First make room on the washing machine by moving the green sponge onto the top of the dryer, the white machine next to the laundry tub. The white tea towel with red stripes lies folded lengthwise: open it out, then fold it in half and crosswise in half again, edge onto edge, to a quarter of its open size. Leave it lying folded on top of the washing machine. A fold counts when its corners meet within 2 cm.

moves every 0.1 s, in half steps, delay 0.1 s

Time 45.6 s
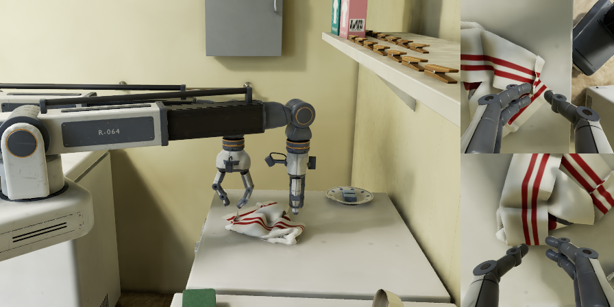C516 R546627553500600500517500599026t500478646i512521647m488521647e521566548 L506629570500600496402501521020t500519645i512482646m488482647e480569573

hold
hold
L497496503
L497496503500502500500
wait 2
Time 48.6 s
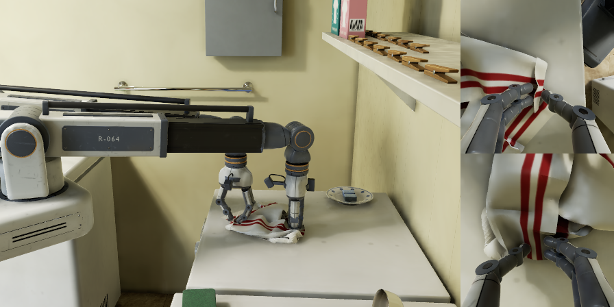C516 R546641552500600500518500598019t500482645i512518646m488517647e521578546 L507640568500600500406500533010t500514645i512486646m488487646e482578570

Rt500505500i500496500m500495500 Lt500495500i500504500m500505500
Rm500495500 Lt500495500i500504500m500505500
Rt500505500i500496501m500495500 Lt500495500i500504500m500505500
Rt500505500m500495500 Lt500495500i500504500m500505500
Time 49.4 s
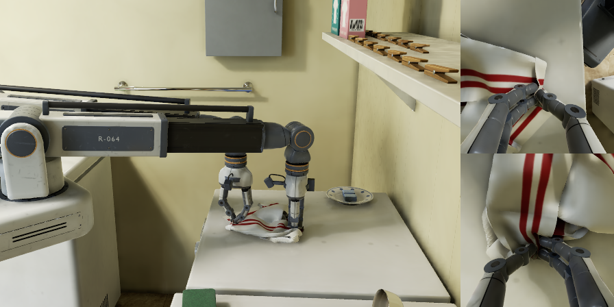C516 R546641552500600501518499598001t500491646i512511646m488507647e521578546 L507640568500600500406500533000t500506647i512493647m488494648e482578570

Rt500505499i500495500m500494499 Li500507499m500504498
Rt500506499i500495500m500494499 Lt500493497i500504498m500506497
Rt500502499i500494500m500498499 Lt500489495i500506496m500508496
Rt500503498i500498499m500496498 Lt500488495m500509496
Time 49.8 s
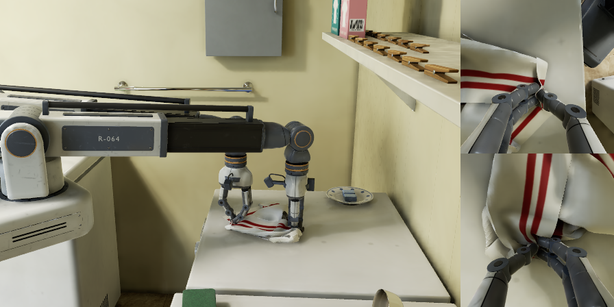C516 R546641552500600501518499598000t500492647i512508647m488506648e521578546 L507640568500600500406500533000t500507647i512495648m488495648e482578570

Rt500507497i500496498m500493497
Rt500510496i500495497m500491496
R498502499
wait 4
R500494500 L498492500
R500486500 L494484501
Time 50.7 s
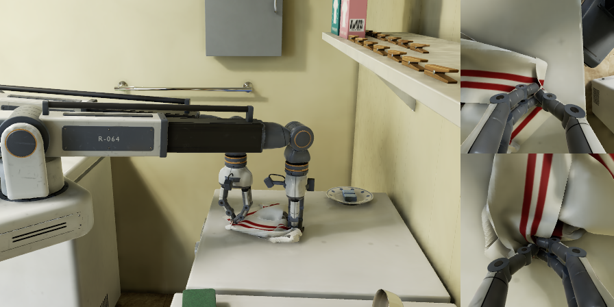C516 R546641552500600500518500598000t500494646i512507646m488505648e521578546 L507640568500600500406500533000t500506647i512494647m488495648e482578570

R503472503 L493474504
R505460505 L489466505
R506452507 L487462505
R505450505 L487460505
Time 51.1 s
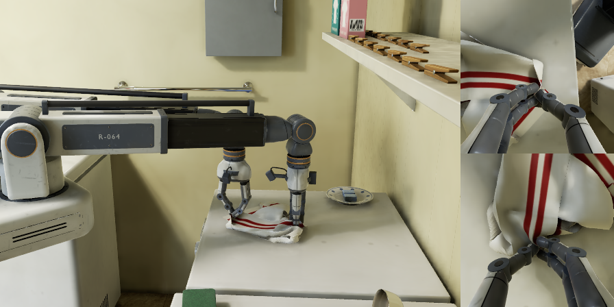C516 R547634553500600500518500598000t500494646i512507646m488505648e522572547 L505634569500600500406500533000t500506647i512494647m488495648e480572571

R505450505 L487458505
R508450506 L487458505
R506450507 L487460505
R505454505 L489464505
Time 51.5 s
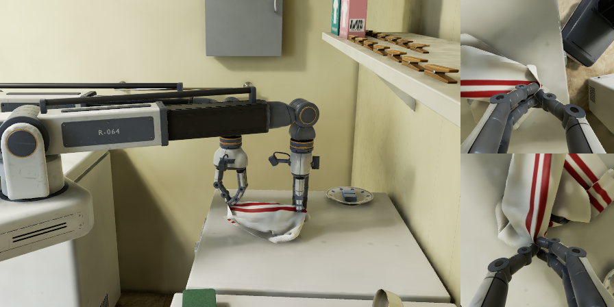C516 R549625554500600500518500598000t500494646i512507646m488505648e524566548 L504627570500600500406500533000t500506647i512494647m488495648e478567571

R503466503 L490472502
R503476503 L492480502
R500486502
L496494501
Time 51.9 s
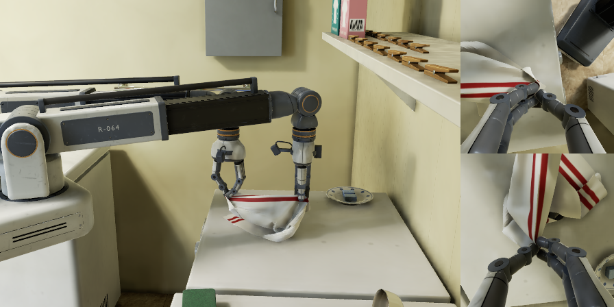C516 R550619555500600500518500598000t500494646i512507646m488505648e525560549 L502622570500600500406500533000t500506647i512494647m488495648e477562572

hold
hold
R497486497 L497486497500506500500
R497472495 L497472495498512500500
R496452491502498500500 L497450488498520499500
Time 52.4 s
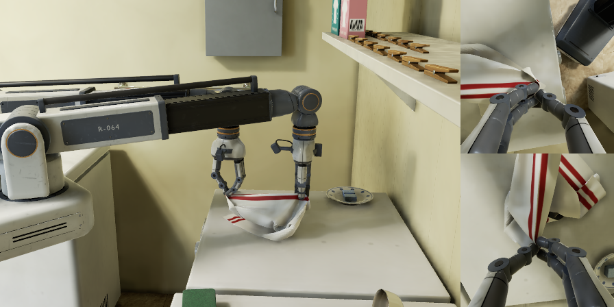C516 R550618554500600500518500598000t500494646i512507646m488505648e525559549 L502620570500600500407500536000t500506647i512494647m488495648e477561572

R497436488 L496432484498526499500
R497426486502498500500 L495422481498530499500
R497424486504496499500 L496418483498532499500
R495422487 L495416481498534499500
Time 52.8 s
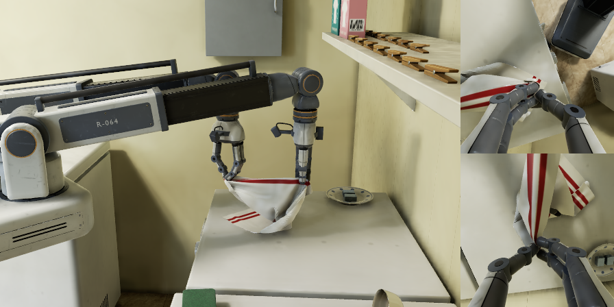C516 R550605552500600502517498599000t500494646i512507646m488505648e525549546 L502606567500600498415501553000t500506647i512494647m488495648e477551570

R494422485502496500500 L497416478498534499500
R495422481504496499500 L496418474497534497500
R496424476503496497500 L495420470497532495500
R495424470503496495500 L493422465498530492500
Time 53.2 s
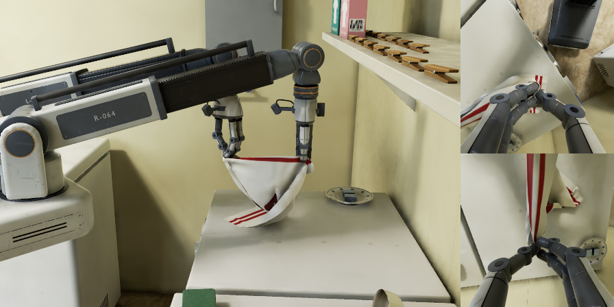C516 R549590548501600505514495599000t500494646i512507646m488505648e524536542 L501590562502600496431504572000t500506646i512494647m488495648e476536567

R494424468505496495500 L493424463498530492500
R495424464504496493500 L492426459498530490500
R495426464504496493500 L494426458498528490500
R495426462504496493500 L493426456496528491500
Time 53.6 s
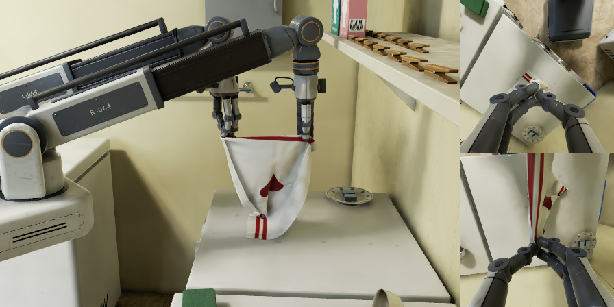C516 R549574541505600507510492599000t500494646i512507646m488505648e522523535 L501574553507600494448509585000t500506646i512494647m488495648e473523562

R495426462504496493500 L493426456496528491500
R495428464502494491500 L492430459495526489500
R495432464502494491500 L492432459497522488500
R493438465502496491500 L492436459495516487500
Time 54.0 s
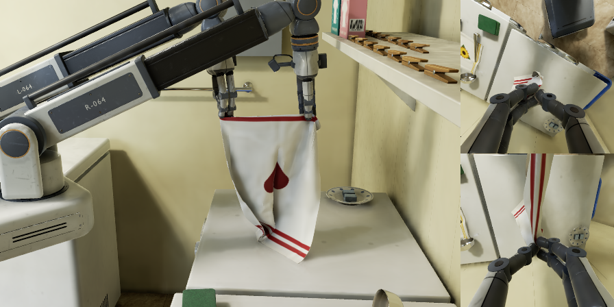C516 R548560534510599510506489599000t500494646i512507646m488505648e519511527 L500560544512599489467514593000t500505646i512494647m488495648e470511556

R493442465502496491500 L494442458493510487500
R494444467501496489500 L492446459493506487500
R496448466501496489500 L492448461493504487500
R494450468502496491500 L493450463493504487500
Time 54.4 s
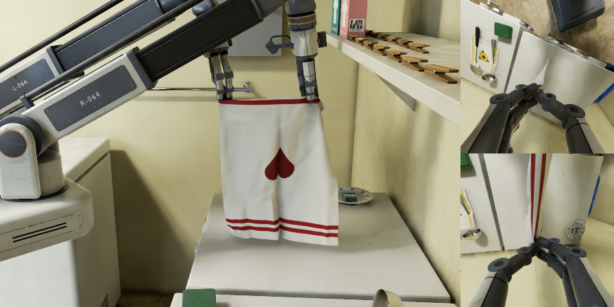C516 R548548526517598512503487599000t500494646i512507646m488505648e516501519 L499548535520597484475521595000t500505646i512494647m488495648e466502551

R495454470502496491500 L494456467495504489500
R494462477500496492500 L494468475496502493500
R496474484 L494480485497500495500
R496486493
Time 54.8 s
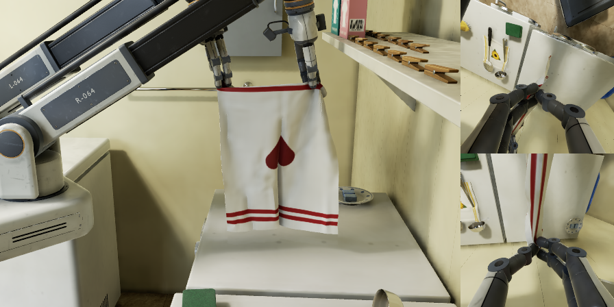C516 R547540520522597514499486599000t500494646i512507646m488505648e512493513 L499540529527594480478526594000t500505646i512494647m488495648e461495547

hold
hold
L496496501
hold
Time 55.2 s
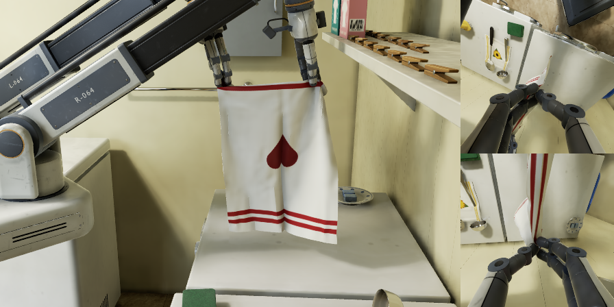C516 R547539520522597514499486599000t500494646i512507646m488505648e512493512 L499540528527594480478526594000t500505646i512494647m488495648e461495546

hold
R497496503
R497496505
hold
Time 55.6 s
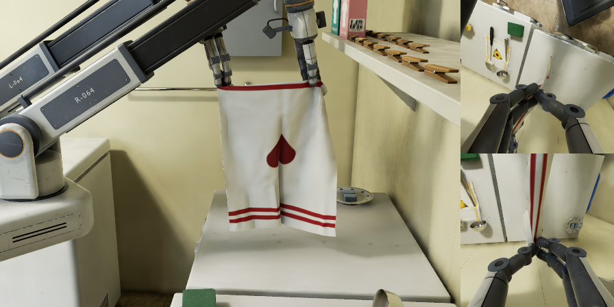C516 R547539520522597514499486599000t500494646i512507646m488505648e512493513 L498540528527594480478526594000t500505646i512494647m488495648e461495546

hold
hold
hold
hold
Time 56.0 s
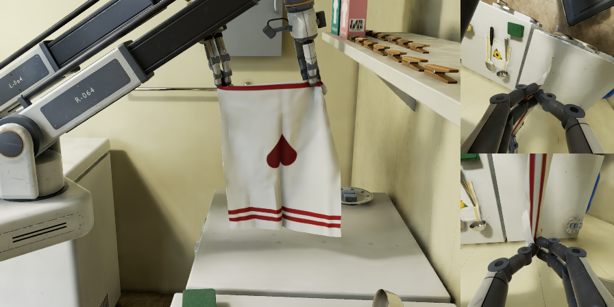C516 R547539520522597514499486599000t500494646i512507646m488505648e512493513 L498540528527594480478526594000t500505646i512494647m488495648e461495546

hold
hold
hold
hold
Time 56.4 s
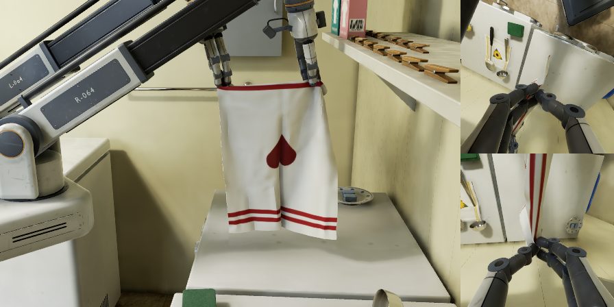C516 R547539520522597514499486599000t500494646i512507646m488505648e512493513 L498540528527594480478526594000t500505646i512494647m488495648e461495546

hold
hold
hold
hold
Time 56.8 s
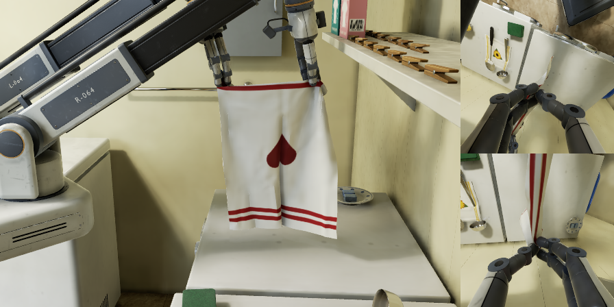C516 R547539520522597514499486599000t500494646i512507646m488505648e512493513 L498540528527594480478526594000t500505646i512494647m488495648e461495546

hold
hold
hold
hold
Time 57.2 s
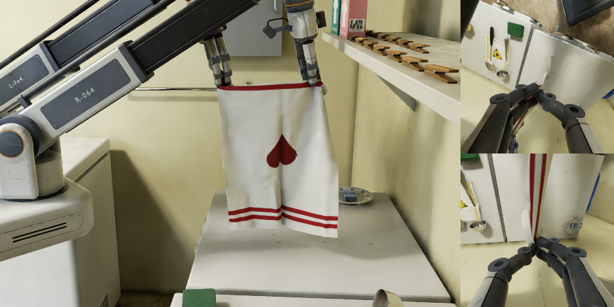C516 R547539520522597514499486599000t500494646i512507646m488505648e512493513 L498540528527594480478526594000t500505646i512494647m488495648e461495546

hold
hold
hold
hold
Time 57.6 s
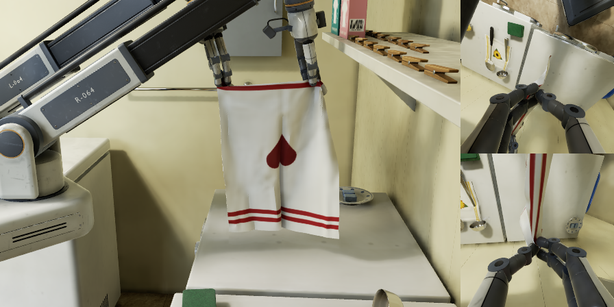C516 R547539520522597514499486599000t500494646i512507646m488505648e512493513 L498540528527594480478526594000t500505646i512494647m488495648e461495546

hold
hold
hold
hold
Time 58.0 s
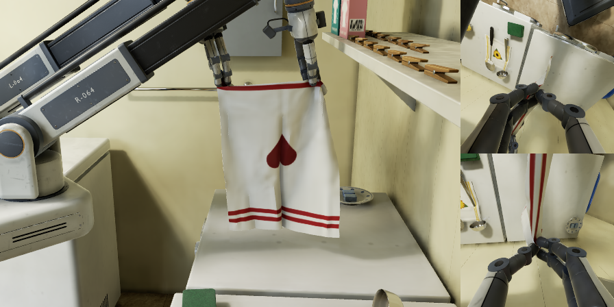C516 R547539520522597514499486599000t500494646i512507646m488505648e512493513 L498540528527594480478526594000t500505646i512494647m488495648e461495546

hold
hold
hold
hold
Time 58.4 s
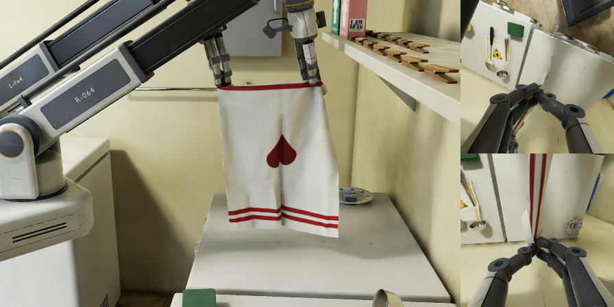C516 R547539520522597514499486599000t500494646i512507646m488505648e512493513 L498540528527594480478526594000t500505646i512494647m488495648e461495546

hold
hold
hold
hold
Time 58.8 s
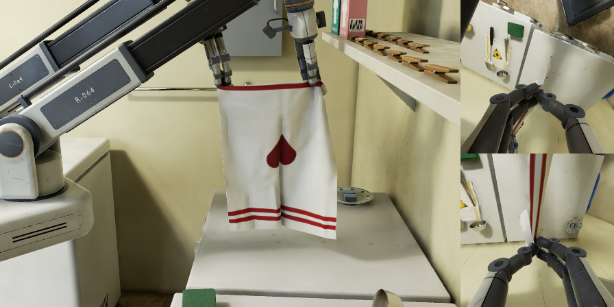C516 R547539520522597514499486599000t500494646i512507646m488505648e512493513 L498540528527594480478526594000t500505646i512494647m488495648e461495546

hold
hold
R497500495502500500500 L495500495500504500500
R497504486 L495504489500508500500
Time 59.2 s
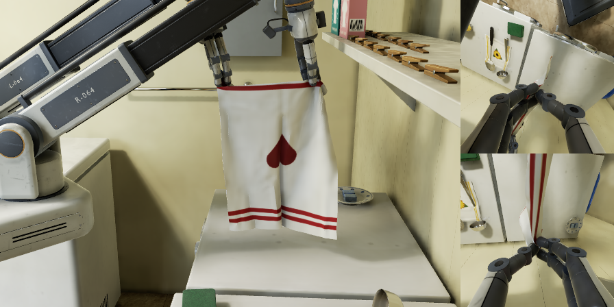C516 R547539520522597514499486599000t500494646i512507646m488505648e512493512 L498540528527594480479526594000t500505646i512494647m488495648e461495546

R496510476504502501500 L495512479500514498500
R494514468507504502500 L495516472501518498500
R493518463507504502500 L494518467501522498500
R494520460507504502500 L493518465502522500500
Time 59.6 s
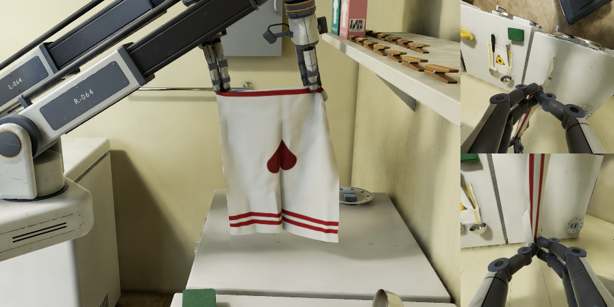C516 R547542515521596517501482598000t500494646i512507646m488505648e512495508 L498543523526594478489526596000t500505646i512494647m488495648e461497544

R495518464507504502500 L494518468502520500500
R495516470505502503500 L496516474500518500500
R496512484503502503500 L495514487500512502500
R498514499503500503500 L496516499501506504500
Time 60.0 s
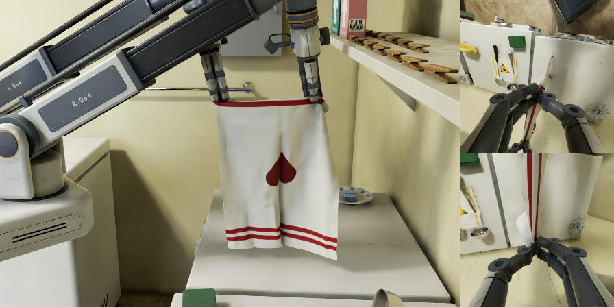C516 R546547508520596521503478598000t500494646i512507646m488505648e512500499 L497547517522594475503525597000t500505646i512494647m488495648e462501539

R499522519501500506500 L498524515503500505500
R501534535500498506500 L500532531504496509500
R501540553500496508500 L500540548505494513500
R500542566500496508500 L500544558506490515500
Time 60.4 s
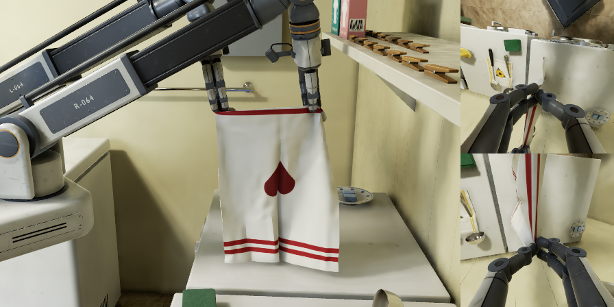C516 R547554514514597522503478597000t500494646i512507646m488505648e515506503 L497554522516596478500522598000t500505646i512494647m488495648e466506542

R500542572498496509500 L500544564506488515500
R501542576498494509500 L499542568506484515500
R501546576498496509500 L499546568506480515500
R500550574498496507500 L498550565505478513500
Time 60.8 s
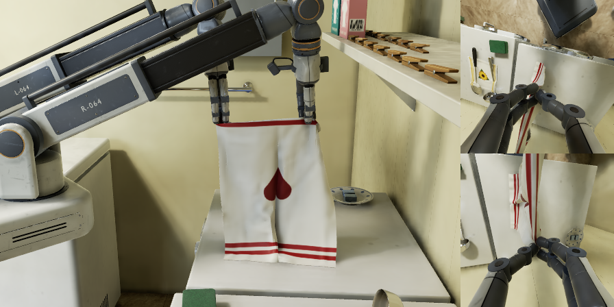C516 R547563527508597521502479598000t500494646i512507646m488505648e518512513 L498563534509598483489518598000t500505646i512494647m488495648e469512549

R499556570495496505500 L498556565505476511500
R499560568495496505500 L497560563504474509500
R499562568495498505500 L497562563504472509500
R499562568497498505500 L497562563504472507500
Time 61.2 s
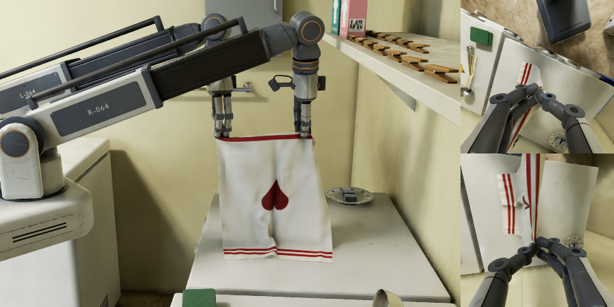C516 R547575542503598518500482598000t500494646i512507646m488505648e521522527 L498576547503599487470514594000t500505646i512494647m488495648e472522558

R498560566497498505500 L497562563504472507500
R498562566495498503500 L497564563504470507500
R498564566495498503500 L497564561505468505500
R498564566496498501500 L497564561505466503500
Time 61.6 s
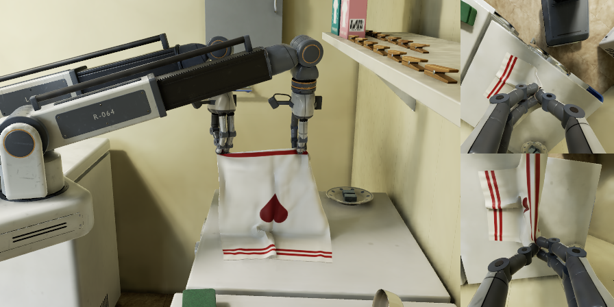C516 R547589556499599514499486599000t500494646i512507646m488505648e523533541 L498590561500599489450509586000t500505646i512494647m488495648e473534568

R497564563496498499500 L497564561504464501500
R497564563496498499500 L497564561502464501500
R498564565496498501500 L497564561503464503500
R498562565496498499500 L497564561505464503500
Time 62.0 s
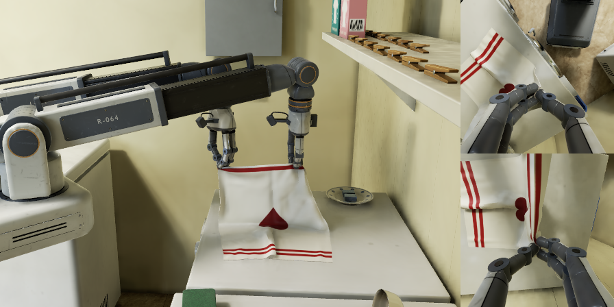C516 R547605571498599511498489599000t500494646i512507646m488505648e524548557 L497606575501600492427506568000t500505646i512494647m488495648e472549580

R500560564 L497562561504466501500
R497560563498498499500 L496560559502466501500
R497558563496498499500 L499558560502466501500
R499558562495498497500 L498558558504466501500
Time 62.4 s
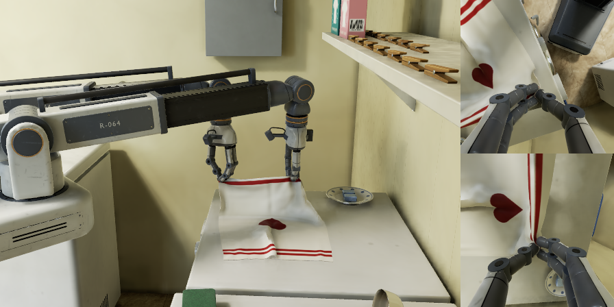C516 R548617583499600508497492600000t500494646i512507646m488505648e525556567 L497618586501600494414503551000t500505646i512494647m488495648e472557587

R499554560 L498556556504468501500
R497550554499500496500 L498552550502470501500
R499544544500500494500 L499544544502474501500
R497538538500500492500 L497538538502478501500
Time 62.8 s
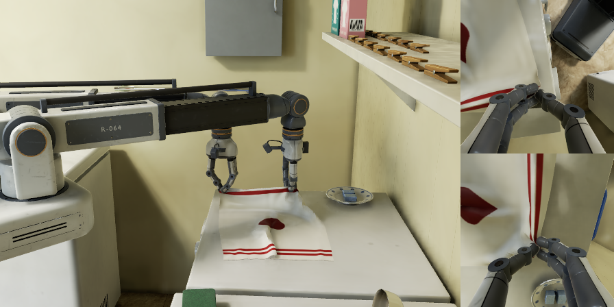C516 R548629595501600506496494600000t500494646i512507646m488505648e525567579 L498630598500600496405501530000t500505646i512494647m488495648e472568596

R498532532500500494500 L498530532502482500500
R497526528502500493500 L497528528502484500500
R499520519 L497520519502488500500
R499512513501500496500 L497512513502492500500
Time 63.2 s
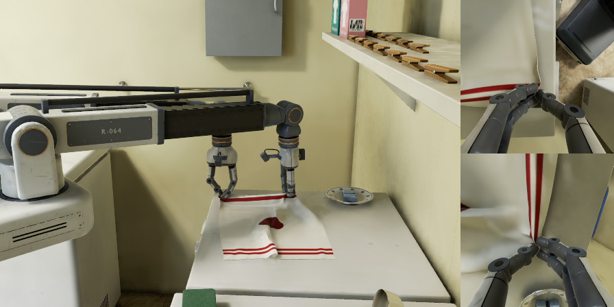C516 R548636601505600507496493600000t500494646i512507646m488505648e522573585 L498637604500600498402501517000t500505646i512494647m488495648e472574601

L498504507
hold
hold
hold
hold
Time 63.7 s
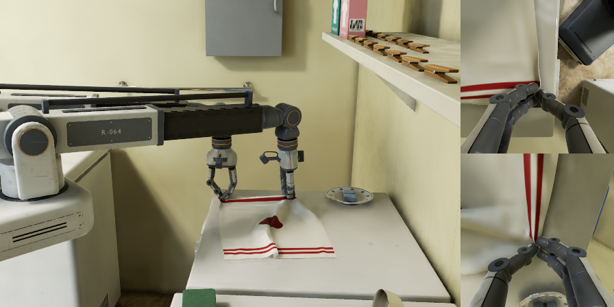C516 R548638602507600507496493600000t500494646i512507646m488505648e521575587 L498638605501600498401501515000t500505646i512494647m488495648e472576603

hold
L500498498
R500496498
hold
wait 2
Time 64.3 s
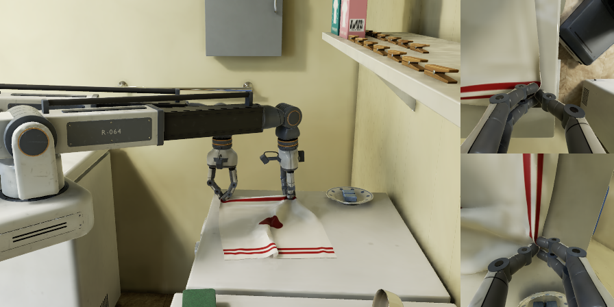C516 R548638602507600507496493600000t500494646i512507646m488505648e522575586 L498638605501600498401501515000t500505646i512494647m488495648e472576602

R497510495496500501500
R496520493492500500500
R497516495
hold
hold
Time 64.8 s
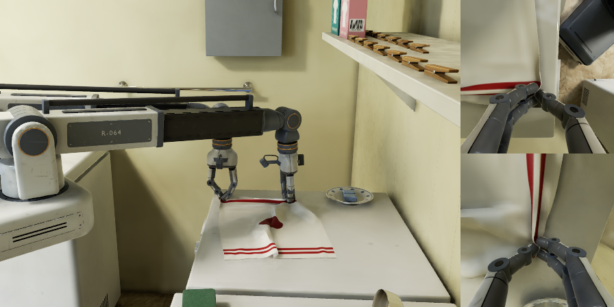C516 R548641601506600503496497600000t500494646i512507646m488505648e522578587 L498638605501600498401501515000t500505646i512494647m488495648e472576602

hold
Rt500505497i500497499m500494497
Rt500496499i500505500m500503499
Rt500486499i500513500m500514499
Rt500482500i500516500m500517499
Rt500482501i500514501m500515500
